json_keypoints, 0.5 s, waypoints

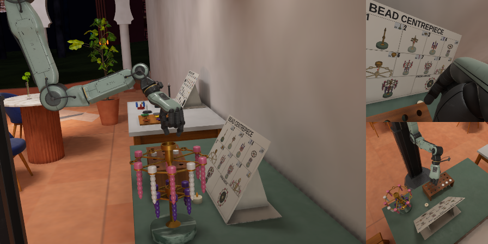R 594 -89 234, 1 -3 -100, 67 -74 3, 21, tips 20 28 148, 20 85 149, 8 52 89, -13 48 80. Camera 400 -1418 594, 17 96 -23, 98 -19 -5
{"arm": {"points": [592.6, -85.7, 353.5, 580.4, -73.7, 232.9, 608.2, -104.3, 234.1], "thumb": [19.6, 28.0, 148.3], "index": [20.1, 84.8, 149.5], "middle": [8.2, 52.2, 89.5], "ring": [-13.4, 48.5, 79.6]}}

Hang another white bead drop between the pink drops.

{"arm": {"points": [609.5, -20.8, 288.7, 597.1, -7.7, 168.2, 626.0, -37.8, 169.2], "thumb": [19.2, 27.9, 148.4], "index": [20.0, 85.4, 149.5], "middle": [8.2, 52.7, 89.5], "ring": [-13.4, 48.5, 80.0]}}
